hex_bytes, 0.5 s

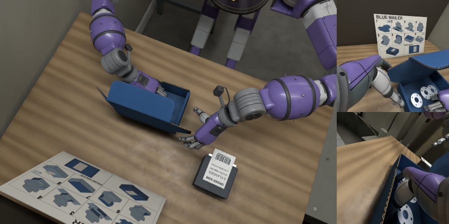R -77 977 383, 2 100 -2, 91 -3 -40, 96, tips 15 -13 123, 24 105 125, 7 106 125, -10 40 66. L 62 824 208, -45 80 40, 41 -20 89, 89, tips 15 6 125, 21 -99 126, 4 -99 126, -13 -100 122. Base. Camera 1792, -1 96 29, 100 1 0

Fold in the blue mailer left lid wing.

8048008058008008000147FC80D80A8008008007F580080D8008008007E095A83A82E81B7F3124800800800800800800800800800800800800800800800
